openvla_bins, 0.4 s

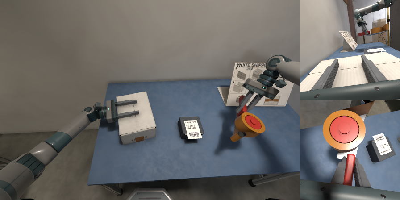R 475 62 696, -32 83 45, -89 -43 15, 22. L -82 41 782, 98 -16 15, 22 75 -63, 70. Base. Head 0 50. Camera 1543, 0 -64 -77

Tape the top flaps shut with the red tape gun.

94 109 124 135 78 101 0 128 128 128 128 128 128 139 128 128 128 128 128
